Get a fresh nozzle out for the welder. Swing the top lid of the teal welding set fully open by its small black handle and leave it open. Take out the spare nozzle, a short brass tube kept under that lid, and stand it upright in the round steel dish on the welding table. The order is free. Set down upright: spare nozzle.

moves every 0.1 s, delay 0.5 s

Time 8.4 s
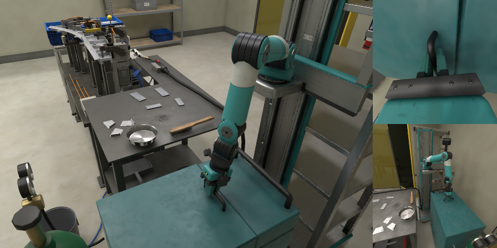C534 R524684414479597489585524547011e547560435

R493453496499500502500
R488446494499500502500
R484437493498500503500
R480437491
R478442490498499503500
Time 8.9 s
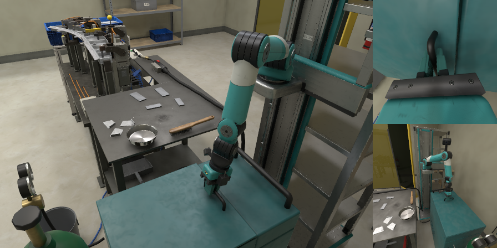C534 R524681414479597488585524547011e548555437

R476444488
R473446486498499503500
R469446484498499503500
R465448483498499503500
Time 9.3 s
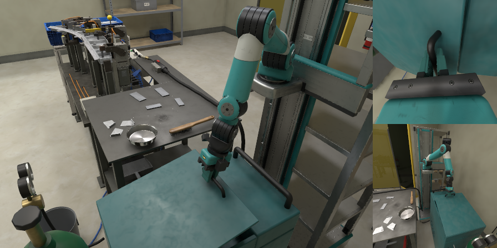C534 R519659411478597488585526547012e551538445

R461449481497499503500
R458452480497499504500
R455456479
R454466478497499503500
